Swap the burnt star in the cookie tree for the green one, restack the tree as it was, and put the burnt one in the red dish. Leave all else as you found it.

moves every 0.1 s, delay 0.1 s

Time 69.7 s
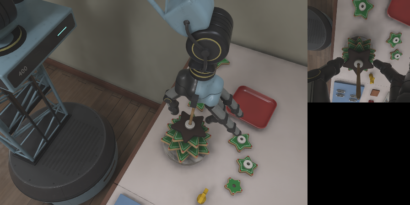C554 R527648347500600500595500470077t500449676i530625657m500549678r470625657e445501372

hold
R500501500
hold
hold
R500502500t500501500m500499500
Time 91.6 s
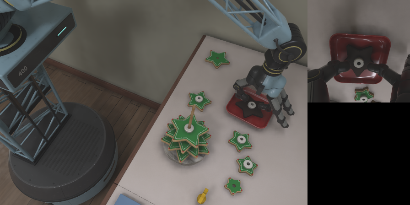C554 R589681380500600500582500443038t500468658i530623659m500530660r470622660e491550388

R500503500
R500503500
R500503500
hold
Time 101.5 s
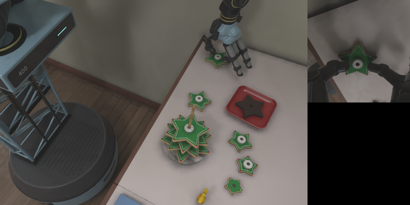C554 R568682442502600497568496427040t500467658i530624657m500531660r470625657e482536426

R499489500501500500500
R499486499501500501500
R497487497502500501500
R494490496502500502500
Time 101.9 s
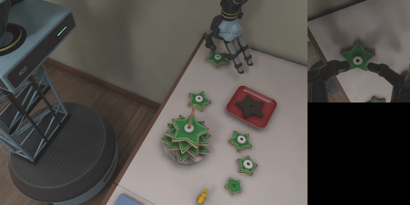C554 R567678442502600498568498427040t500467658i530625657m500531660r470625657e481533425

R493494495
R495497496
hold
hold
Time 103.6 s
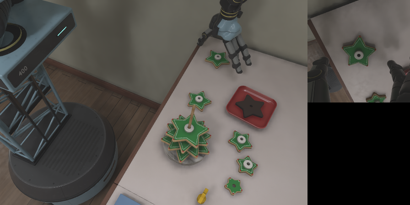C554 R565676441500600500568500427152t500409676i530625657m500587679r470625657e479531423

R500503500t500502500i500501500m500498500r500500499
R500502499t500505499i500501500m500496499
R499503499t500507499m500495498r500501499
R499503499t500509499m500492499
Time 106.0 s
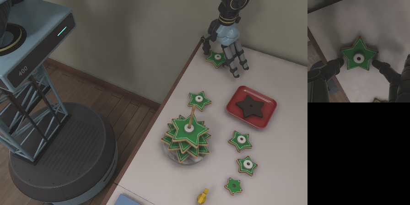C554 R565682440500600500568500427072t500449676i530622660m500545678r470621660e482534423

R500502500i500505496m500502500r500505496
R500502500i500505495m500498500
Rt500504500m500495500r500504496
Rt500508500r500501499
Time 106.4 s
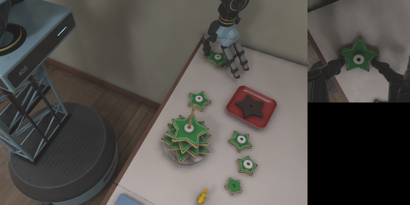C554 R565683440500600499568500427068t500452676i530624658m500543678r470624658e482534423

Rt500510500m500495500
Rt500505500m500495500
Rt500501499i500500501m500495499
Rt500504499i500497503m500489498r500496504
Rt500508498i500493506m500484496r500493506
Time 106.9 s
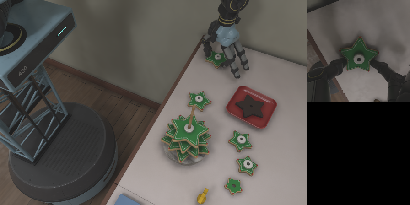C554 R565683440500600499568500427060t500457676i530625657m500540678r470625657e482534423

Rt500510498i500493506m500484497r500493506
Rt500511498i500492506r500492506
Ri500492506r500492506
Ri500492506r500492506
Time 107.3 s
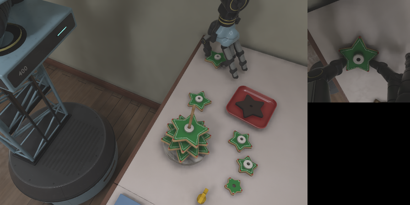C554 R565683440500600500568500427058t500457676i530617663m500538678r470617664e482534423

Ri500492505r500492505
Ri500492505r500492505
R500498499i500492505
R500497499i500492505r500494503
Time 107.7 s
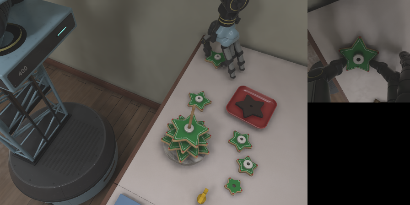C554 R565683440500600500568500427058t500457676i530607670m500538678r470606671e482534423

R500495500
R500494500r500495502
R500493500r500495502
R500493500r500495502
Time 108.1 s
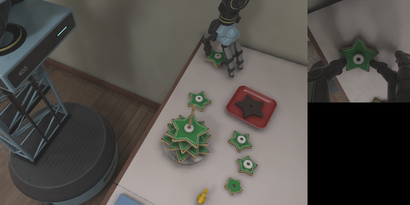C554 R565681440500600500568500427058t500457676i530599675m500538678r470600674e481533423

R500494500
R500496500
hold
hold
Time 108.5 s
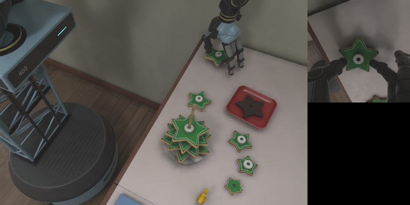C554 R565679440500600500568500427058t500457676i530599675m500538678r470595676e481532423

hold
R499497499
R499493499
R499488498
R499483498
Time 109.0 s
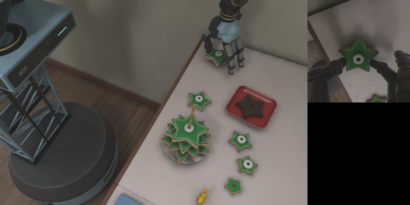C554 R565677440500600500568500427058t500457676i530599675m500538678r470595676e480531423

R499478497
R499473496
R498468495
R497463494
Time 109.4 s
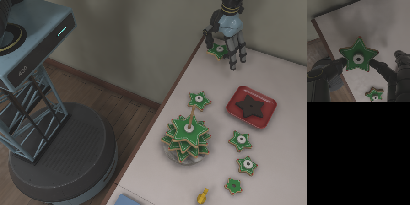C554 R564669439500600500568500427058t500457676i530599675m500538678r470595676e476526421

R496458492500501500500
R495455490
R494455486
R493457483500501500500
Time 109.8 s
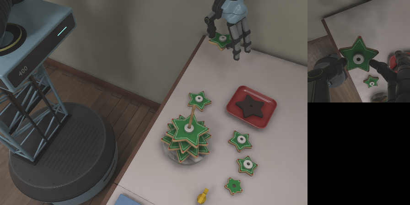C554 R563652436501600500568499426058t500457676i530599675m500538678r470595676e469517419

R491459479
R489461475501502500500
R488465471
R486469466500502501500
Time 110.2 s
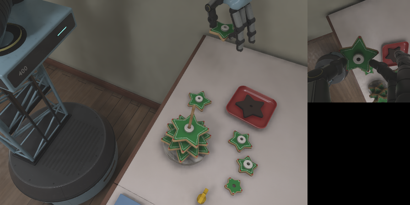C554 R559634427502600500566499425058t500457676i530599675m500538678r470595676e459507414

R485473464500502501500
R484477462500502500500
R482484459
R482488457500501500500
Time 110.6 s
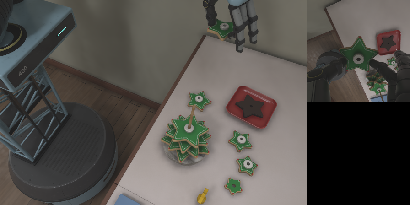C554 R553623412502600501564499423058t500457676i530599675m500538678r470595676e450499407

R482492456500502500500
R482495455500502500500
R483497456500502500500
R483499456
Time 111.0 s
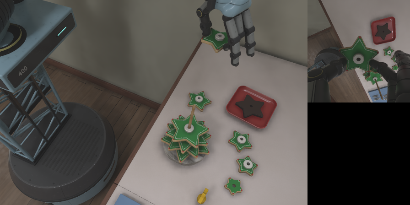C554 R546619394502600501562499422058t500457676i530599675m500538678r470595676e443495400

R482499457500501500500
R481499457500501500500
R481500456500501500500
R481501456500501500500
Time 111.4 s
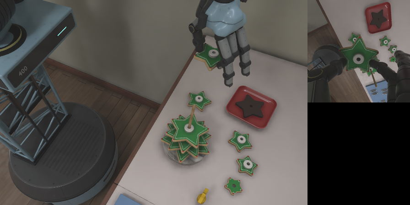C554 R538619376503600501561499421058t500457676i530599675m500538678r470595676e438492394

R482500457
R482499458
R483500460
R484500463
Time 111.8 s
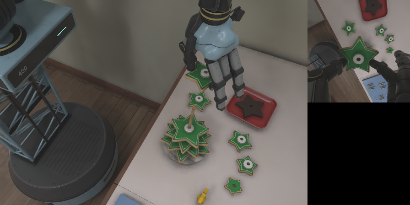C554 R531619357503600501561499420058t500457676i530599675m500538678r470595676e434491389

R487501468
R489502474
R492506481
R495510488
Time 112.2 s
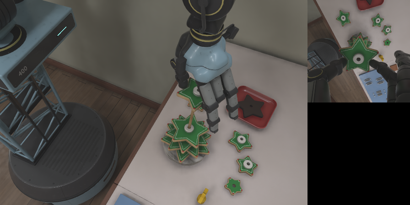C554 R525620343503600501560499420058t500457676i530599675m500538678r470595676e433491384

R498510494
R499507498
hold
hold
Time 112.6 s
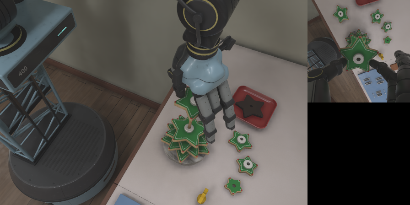C554 R524623340503600501560499420058t500457676i530599675m500538678r470595676e434492382

R500500500
hold
hold
R500500501501500499500
R500501501
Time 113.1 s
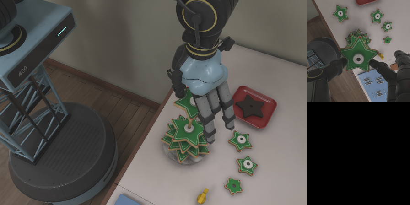C554 R524624340503600501560499420058t500457676i530599675m500538678r470595676e434492382

R499503501
R499504501
R500505500
R500505500
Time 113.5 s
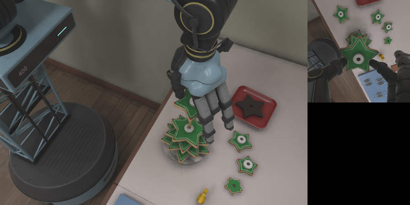C554 R524625341504600502560499420058t500457676i530599675m500538678r470595676e434492382

R500505500
R500505500
R500505500
R500505500
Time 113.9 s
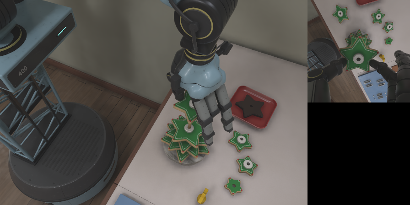C554 R524627341504600502560499420058t500457676i530599675m500538678r470595676e435493381

R500505500
R500505500
R500504500
R500504500
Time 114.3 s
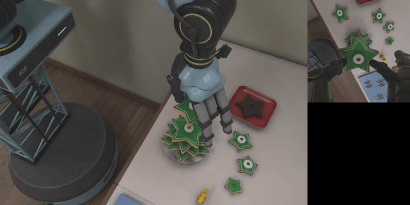C554 R524630341503600502560499420058t500457676i530599675m500538678r470595676e436494381

R500504500
R500505500
R500505500
R500504499
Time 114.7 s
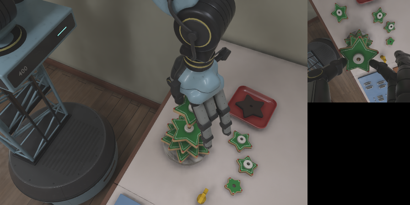C554 R524632341503600502560500420058t500457676i530599675m500538678r470595676e437494380

R500503499
hold
hold
hold
